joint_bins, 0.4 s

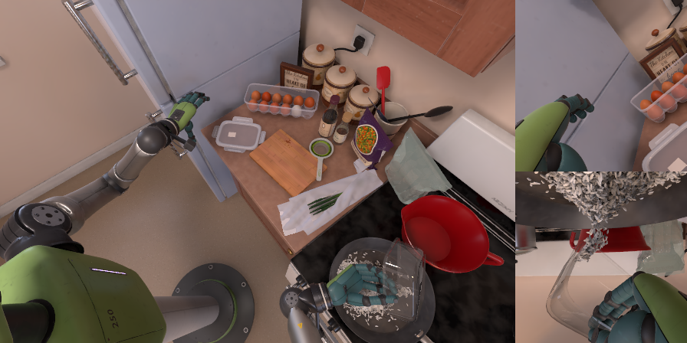R joints 79 60 -111 119 -28 -95 -26, 558 -386 191, 46 -69 56, 84 14 -52, 0, tips 15 40 124, 22 51 124, 5 53 125, -13 55 123, -27 59 109. L joints 22 36 -8 130 0 -93 40, 539 352 172, 42 21 -88, -79 -39 -47, 96, tips 15 28 113, 21 -122 113, 4 -123 115, -13 -123 111, -29 -119 90. Camera 368 -218 830, 25 38 -89, 75 -66 -8

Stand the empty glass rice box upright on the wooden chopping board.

128 127 126 127 126 128 121 1 128 128 128 128 128 128 128 128 128 128 128 128 128 128 128 128 128 128 128 128 128 128 255 128 128 128 128 128 128 128 128 128 128 128 128 128 128 128
